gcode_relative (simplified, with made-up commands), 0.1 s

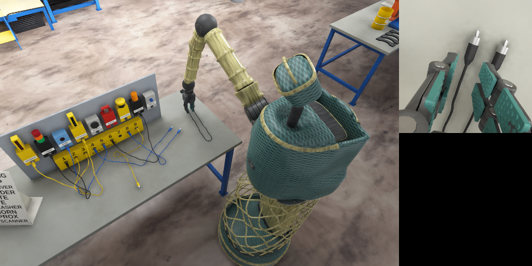R 300 -743 54, 0 1 -100, -99 -14 0, 30. Base. Camera 683 604 1433, -21 -61 -76, -95 32 1

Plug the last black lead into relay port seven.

G91 G1 X-0.5 Y-1.0 Z-11.4
